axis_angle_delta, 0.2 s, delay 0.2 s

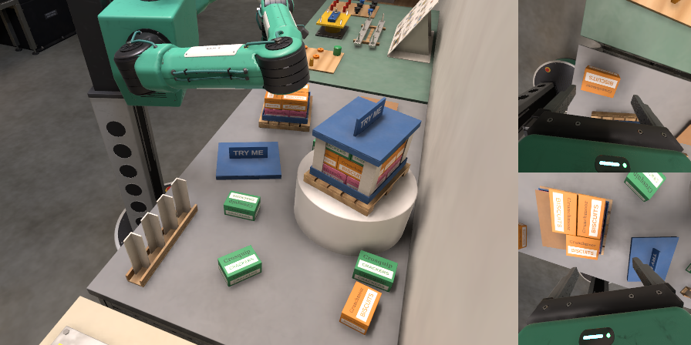R 409 -29 201, -1 1 -100, 23 -97 -1, 103. L 436 299 104, 0 -1 -100, 98 -21 0, 106. Base. Camera 415 -1155 778, -3 75 -66, 100 4 0

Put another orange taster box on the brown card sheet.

right position: -0.3 -10.6 4.0; rotation: -0.93 0.36 -0.08 0.3
left position: -1.2 0.0 -2.3; rotation: -0.01 0.00 -1.00 6.2
base: 0.0 0.0 0.0
